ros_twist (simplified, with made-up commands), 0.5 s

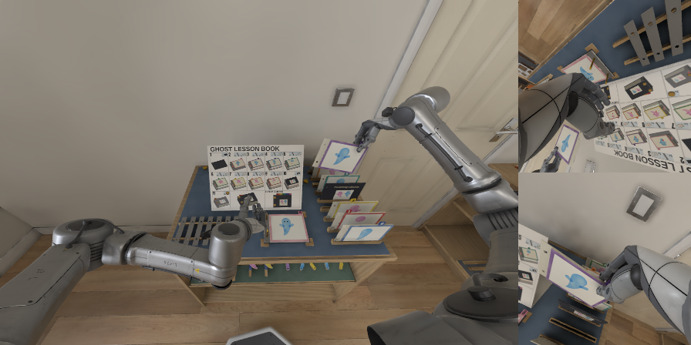R 615 -517 1100, -3 24 -97, 98 -18 -7, 0, tips 17 42 134, 25 57 136, 7 57 135, -11 57 131. L 523 -76 981, 97 -26 -3, 15 48 87, 36, tips 14 -24 134, 26 -77 135, 7 -77 135, -11 -43 71. Base. Head -12 41. Camera 137 -20 1476, 73 -15 -66, -20 -98 0

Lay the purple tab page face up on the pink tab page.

right_twist: {linear: {x: -0.029, y: 0.066, z: -0.011}, angular: {x: 0.28, y: 0.04, z: -0.01}}
right_gripper: {position: 0.000}
right_thumb: {thumb_x: -0.002, thumb_y: -0.001, thumb_z: 0.000}
right_index: {index_x: 0.000, index_y: 0.000, index_z: 0.000}
right_middle: {middle_x: 0.000, middle_y: 0.000, middle_z: 0.000}
right_ring: {ring_x: 0.000, ring_y: 0.000, ring_z: 0.000}
left_twist: {linear: {x: 0.007, y: 0.002, z: 0.020}, angular: {x: 0.30, y: -0.50, z: -0.31}}
left_gripper: {position: 0.036}
left_thumb: {thumb_x: 0.000, thumb_y: 0.000, thumb_z: 0.000}
left_index: {index_x: 0.000, index_y: 0.000, index_z: 0.000}
left_middle: {middle_x: 0.000, middle_y: 0.000, middle_z: 0.000}
left_ring: {ring_x: 0.000, ring_y: 0.000, ring_z: 0.000}
cmd_vel: {linear: {x: 0.000, y: 0.000}, angular: {z: 0.000}}
head: {pan: 0.00, tilt: 0.00}
